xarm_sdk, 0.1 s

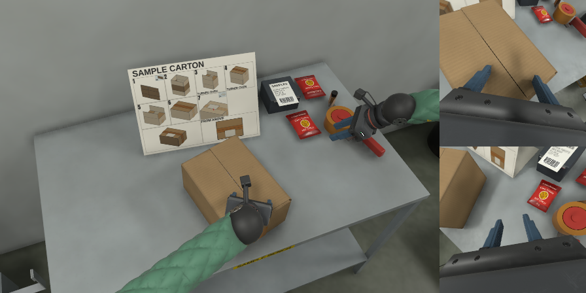R 751 -266 169, 46 45 -77, 68 -74 -3, 43. L 641 80 150, 58 -43 -70, -59 -80 0, 88. Base. Camera 184 385 1110, 55 -25 -80, -39 -92 2
right.set_servo_cartesian([751.0, -266.4, 168.8, -177.7, -40.0, 41.2])
right.set_gripper_position(329)
left.set_servo_cartesian([641.3, 79.7, 149.7, 179.9, -45.8, -36.3])
left.set_gripper_position(680)
base.move(0.0, 0.0, 0.0)

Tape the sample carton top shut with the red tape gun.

right.set_servo_cartesian([750.4, -309.8, 154.4, -178.0, -38.9, 32.9])
right.set_gripper_position(352)
left.set_servo_cartesian([640.9, 80.6, 142.6, 179.4, -45.1, -35.8])
